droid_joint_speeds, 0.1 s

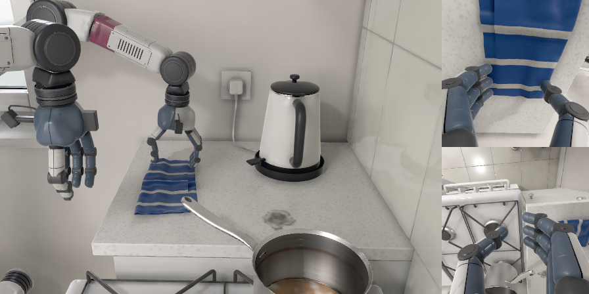R joints 154 33 56 95 127 84 138, 575 -189 1062, 0 0 -100, 0 100 0, 22, tips 0 -21 145, 23 19 146, 0 19 146, -23 19 147. L joints 143 -3 11 59 -6 -71 17, 704 160 943, -8 -1 -100, -99 -10 8, 77, tips 0 50 145, 23 -45 147, 0 -44 146, -23 -45 147. Torso joints 121. Camera 843 -807 1416, -2 91 -41, 100 2 0

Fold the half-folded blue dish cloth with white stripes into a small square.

[-0.02, -0.01, 0.00, -0.02, 0.00, 0.00, -0.01, 0.83, 0.000, 0.000, 0.000, 0.000, 0.000, 0.000, 0.000, 0.000, 0.000, 0.000, 0.000, 0.000, -0.03, 0.00, 0.00, -0.04, 0.00, -0.02, 0.00, 0.38, 0.000, 0.000, 0.000, 0.000, 0.000, 0.000, 0.000, 0.000, 0.000, 0.000, 0.000, 0.000, 0.001]
